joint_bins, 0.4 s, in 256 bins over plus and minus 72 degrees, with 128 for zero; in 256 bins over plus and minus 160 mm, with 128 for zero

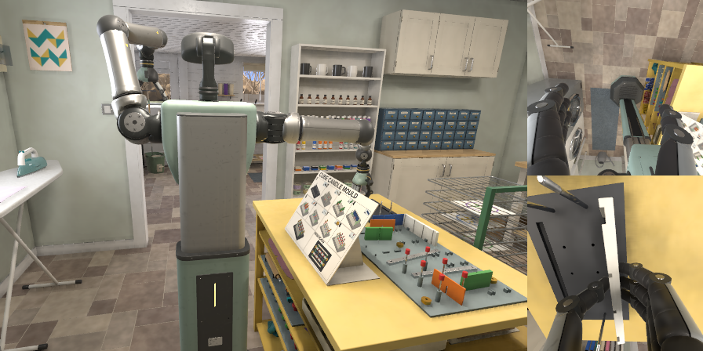R joints 94 99 -107 71 -75 0 -27, 284 -774 912, 0 -7 -100, 1 100 -7, 7, tips 0 -14 145, 23 10 146, 0 11 147, -23 11 146. L joints 161 16 -146 84 -84 67 -144, 511 228 1365, 0 0 -100, 0 -100 0, 126, tips 0 76 145, 23 -74 147, 0 -74 147, -23 -74 147. Torso joints 784. Base. Camera -1048 56 1432, 94 -23 -26, -23 -97 3

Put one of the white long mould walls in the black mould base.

127 125 127 125 128 130 127 0 128 128 128 128 128 128 128 128 128 128 128 128 128 128 128 128 128 128 128 255 128 128 128 128 128 128 128 128 128 128 128 128 128 128 128 128
